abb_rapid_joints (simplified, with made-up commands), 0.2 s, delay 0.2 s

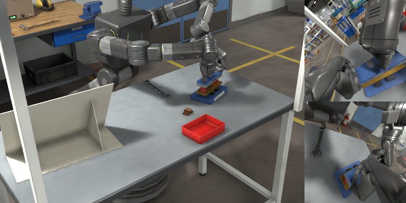R joints 106 16 -94 52 132 -91 -87, 567 -61 101, 0 -1 -100, -56 83 -1, 3, tips 17 34 106, 18 60 107, 6 44 65, -10 41 58, -21 40 53. L joints 124 25 -112 102 72 -69 86, 564 65 101, -1 1 -100, -100 -6 1, 3, tips 18 -33 106, 18 -60 108, 6 -44 65, -9 -41 58, -21 -40 53. Torso joints 180. Base. Camera 1407 -1534 909, -54 69 -47, 80 60 -4
T_ROB_R: MoveAbsJ [106.0,16.4,-93.6,52.0,132.0,-91.0,-87.1], v10, fine, tool0;
T_ROB_R: g_MoveTo 3.2;
T_ROB_R: Set_thumb [17.5,33.6,105.6];
T_ROB_R: Set_index [18.3,59.8,107.3];
T_ROB_R: Set_middle [6.4,43.8,65.2];
T_ROB_R: Set_ring [-9.8,40.5,58.3];
T_ROB_R: Set_little [-21.4,40.0,52.8];
T_ROB_L: MoveAbsJ [124.0,24.6,-112.1,101.8,71.6,-68.8,86.0], v10, fine, tool0;
T_ROB_L: g_MoveTo 3.5;
T_ROB_L: Set_thumb [18.2,-33.2,106.0];
T_ROB_L: Set_index [18.2,-59.6,107.7];
T_ROB_L: Set_middle [6.4,-43.7,65.3];
T_ROB_L: Set_ring [-9.5,-40.6,57.8];
T_ROB_L: Set_little [-21.4,-40.4,53.0];
Set_torso [179.9];
Set_base [0.0,0.0,0.0];

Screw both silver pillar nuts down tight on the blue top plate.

T_ROB_R: MoveAbsJ [112.4,31.4,-101.8,80.0,124.5,-57.2,-40.4], v600, fine, tool0;
T_ROB_R: g_MoveTo 0.0;
T_ROB_R: Set_thumb [18.9,39.5,102.7];
T_ROB_R: Set_index [20.2,51.6,103.3];
T_ROB_R: Set_middle [6.5,44.8,63.2];
T_ROB_R: Set_ring [-9.8,41.3,56.8];
T_ROB_R: Set_little [-21.5,41.4,51.1];
T_ROB_L: MoveAbsJ [120.1,34.2,-109.4,98.3,89.0,-46.3,27.8], v200, fine, tool0;
T_ROB_L: g_MoveTo 0.0;
T_ROB_L: Set_thumb [18.2,-39.2,103.0];
T_ROB_L: Set_index [20.2,-51.6,103.7];
T_ROB_L: Set_middle [6.4,-44.7,63.3];
T_ROB_L: Set_ring [-10.5,-41.6,56.8];
T_ROB_L: Set_little [-21.5,-42.0,50.8];
